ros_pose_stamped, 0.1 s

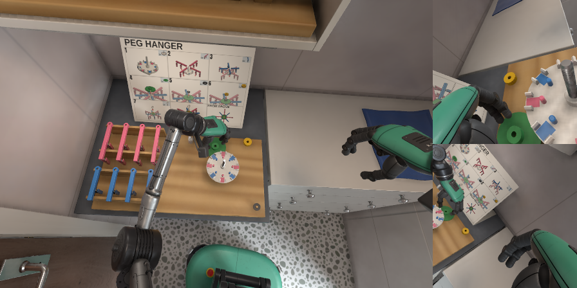R 452 -68 348, -1 -1 -100, 87 50 -2, 40, tips 15 19 124, 23 74 125, 7 74 125, -10 41 66, -22 39 60. L 556 236 62, -7 -3 -100, -62 78 2, 40, tips 15 -19 124, 23 -74 126, 6 -75 126, -10 -40 66, -21 -39 59. Base. Camera 256 215 747, 40 2 -92, 18 -98 6
right_pose: {position: {x: 0.4521, y: -0.0685, z: 0.3476}, orientation: {x: -0.500, y: -0.866, z: 0.007, w: 0.003}}
right_gripper: {position: 0.0401}
right_thumb: {thumb_x: 0.0151, thumb_y: 0.0191, thumb_z: 0.1244}
right_index: {index_x: 0.0234, index_y: 0.0744, index_z: 0.1255}
right_middle: {middle_x: 0.0067, middle_y: 0.0740, middle_z: 0.1253}
right_ring: {ring_x: -0.0101, ring_y: 0.0406, ring_z: 0.0663}
right_little: {little_x: -0.0218, little_y: 0.0389, little_z: 0.0599}
left_pose: {position: {x: 0.5561, y: 0.2360, z: 0.0620}, orientation: {x: 0.329, y: -0.944, z: 0.003, w: 0.038}}
left_gripper: {position: 0.0398}
left_thumb: {thumb_x: 0.0151, thumb_y: -0.0195, thumb_z: 0.1244}
left_index: {index_x: 0.0235, index_y: -0.0740, index_z: 0.1257}
left_middle: {middle_x: 0.0063, middle_y: -0.0746, middle_z: 0.1255}
left_ring: {ring_x: -0.0099, ring_y: -0.0403, ring_z: 0.0662}
left_little: {little_x: -0.0215, little_y: -0.0389, little_z: 0.0594}
base: {forward: 0.0000, left: 0.0000, turn_left: 0.000}

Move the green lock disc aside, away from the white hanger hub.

right_pose: {position: {x: 0.4518, y: -0.0684, z: 0.3477}, orientation: {x: -0.500, y: -0.866, z: 0.007, w: 0.003}}
right_gripper: {position: 0.0398}
right_thumb: {thumb_x: 0.0152, thumb_y: 0.0190, thumb_z: 0.1244}
right_index: {index_x: 0.0236, index_y: 0.0738, index_z: 0.1256}
right_middle: {middle_x: 0.0068, middle_y: 0.0742, middle_z: 0.1253}
right_ring: {ring_x: -0.0102, ring_y: 0.0409, ring_z: 0.0662}
right_little: {little_x: -0.0215, little_y: 0.0389, little_z: 0.0600}
left_pose: {position: {x: 0.5560, y: 0.2346, z: 0.0527}, orientation: {x: 0.329, y: -0.944, z: 0.004, w: 0.038}}
left_gripper: {position: 0.0399}
left_thumb: {thumb_x: 0.0152, thumb_y: -0.0197, thumb_z: 0.1242}
left_index: {index_x: 0.0235, index_y: -0.0741, index_z: 0.1257}
left_ring: {ring_x: -0.0100, ring_y: -0.0401, ring_z: 0.0660}
left_little: {little_x: -0.0212, little_y: -0.0390, little_z: 0.0593}
